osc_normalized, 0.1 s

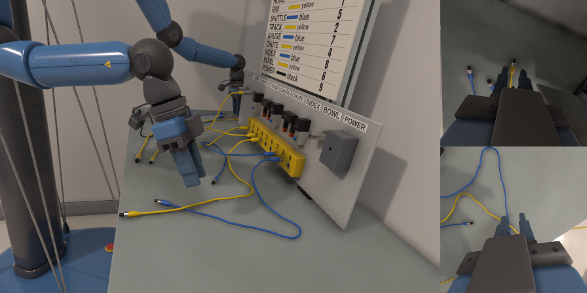R 526 -200 107, 43 0 -91, 0 -100 0, 26. L 486 581 44, 14 10 -98, 61 -79 0, 26. Base. Camera 652 -641 362, -17 91 -38, 97 23 12

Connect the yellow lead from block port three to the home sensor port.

[0.000, 0.000, 0.000, 0.000, 0.000, 0.000, 0.45, 0.000, -0.001, -0.054, 0.000, 0.000, 0.000, 0.45, 0.000, 0.000, 0.000]
